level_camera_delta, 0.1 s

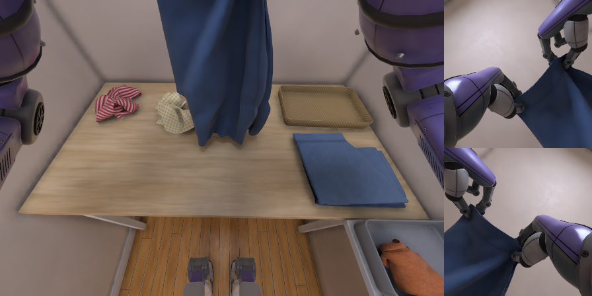R 41 14 349, -9 67 74, -24 -73 64, 1, tips 16 40 123, 24 55 126, 6 56 125, -10 43 56. L -93 15 348, 9 67 74, -26 73 -63, 0, tips 16 -40 123, 23 -54 126, 6 -53 124, -10 -43 56. Base. Head 0 57. Camera 1314, 0 84 54, 100 0 0

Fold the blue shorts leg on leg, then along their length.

R500464497508500500499t502518492i497487494m499491495r500499501 L501464496507500499500t501481492i498512495m499508496r500501500 B500500500 E500500
